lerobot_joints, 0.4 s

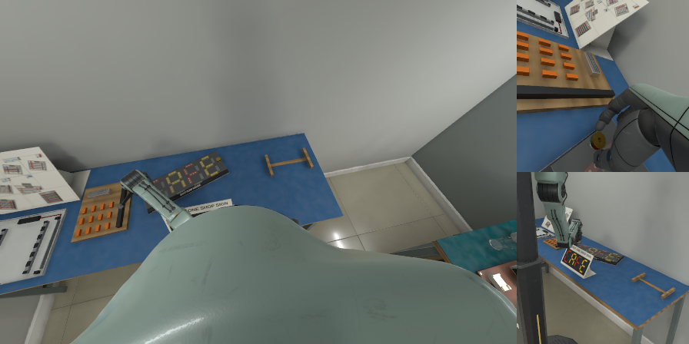R joints -39 27 72 4 -62 -5, 589 455 55, 0 1 -100, 72 70 1, 15, tips 11 33 148, 29 79 150, 8 54 83, -13 51 75. Torso joints 698. Base. Camera 95 -18 863, 50 -14 -86, -26 -96 0
{"j1.pos": -39.2, "j2.pos": 26.8, "j3.pos": 72.3, "j4.pos": 3.6, "j5.pos": -61.8, "j6.pos": -5.5, "grip.pos": 13, "thumb_x.pos": 11.3, "thumb_y.pos": 32.8, "thumb_z.pos": 148.2, "index_x.pos": 29.2, "index_y.pos": 79.3, "index_z.pos": 149.8, "middle_x.pos": 8.2, "middle_y.pos": 54.1, "middle_z.pos": 83.4, "ring_x.pos": -13.4, "ring_y.pos": 50.9, "ring_z.pos": 74.7, "t1.pos": 698.1, "forward.pos": 0.0, "left.pos": 0.0, "turn_left.pos": 0.0}

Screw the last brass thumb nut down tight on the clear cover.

{"j1.pos": -39.2, "j2.pos": 26.8, "j3.pos": 72.3, "j4.pos": 3.6, "j5.pos": -61.8, "j6.pos": -5.5, "grip.pos": 0, "thumb_x.pos": 7.8, "thumb_y.pos": 48.7, "thumb_z.pos": 147.3, "index_x.pos": 34.3, "index_y.pos": 63.9, "index_z.pos": 147.9, "middle_x.pos": 8.2, "middle_y.pos": 54.0, "middle_z.pos": 83.1, "ring_x.pos": -13.4, "ring_y.pos": 50.9, "ring_z.pos": 73.9, "t1.pos": 698.1, "forward.pos": 0.0, "left.pos": 0.0, "turn_left.pos": 0.0}
